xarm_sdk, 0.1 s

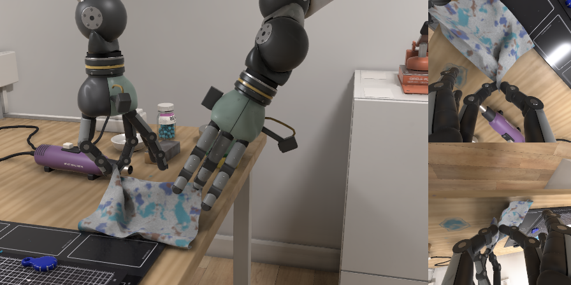R 276 289 70, 18 48 -86, -81 57 15, 0, tips 0 -12 144, 23 80 144, 0 6 145, -23 80 144. L 401 384 74, -4 1 -100, 13 99 0, 0, tips 0 9 145, 23 -77 145, 0 -5 148, -23 -78 145. Camera -371 639 366, 82 -48 -31, -50 -86 -1
right.set_servo_cartesian([276.5, 288.8, 69.7, 170.2, 29.5, -130.0])
right.set_gripper_position(0)
right.move_thumb(0.0, -11.8, 144.1)
right.move_index(23.0, 79.8, 144.1)
right.move_middle(0.0, 5.9, 144.7)
right.move_ring(-23.0, 79.7, 144.3)
left.set_servo_cartesian([401.1, 384.1, 73.6, 179.8, -2.6, 172.6])
left.set_gripper_position(0)
left.move_thumb(0.0, 9.4, 145.3)
left.move_index(23.0, -77.5, 145.3)
left.move_middle(0.0, -5.4, 148.4)
left.move_ring(-23.0, -77.5, 144.9)

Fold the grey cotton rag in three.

right.set_servo_cartesian([283.0, 281.9, 61.7, 171.4, 29.1, -130.2])
right.move_thumb(0.0, -7.7, 142.6)
right.move_index(23.0, 80.2, 143.9)
right.move_middle(0.0, 0.8, 142.7)
right.move_ring(-23.0, 79.6, 144.3)
left.set_servo_cartesian([408.9, 376.6, 66.1, 179.9, -2.3, 172.8])
left.move_thumb(0.0, -15.0, 132.2)
left.move_index(23.0, -77.2, 144.6)
left.move_middle(0.0, 30.7, 123.3)
left.move_ring(-23.0, -77.9, 144.8)
